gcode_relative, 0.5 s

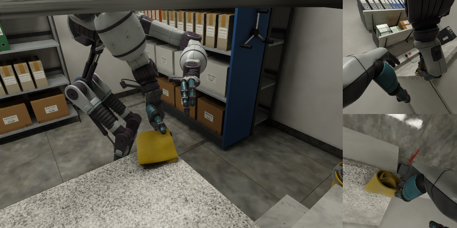R 515 -635 904, 53 -81 -25, -1 29 -96, 1, tips 25 44 154, 29 65 156, 6 66 155. L 587 -523 946, 9 -74 -67, -9 66 -74, 112, tips 21 8 153, 30 -124 155, 5 -124 155. Camera 670 -1273 1339, -17 86 -48, 98 18 -3

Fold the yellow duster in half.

T1 G91 G1 X-2.6 Y-8.0 Z14.3 A0.0 B0.0 C0.0 S0.0
T2 G91 G1 X0.1 Y0.1 Z0.0
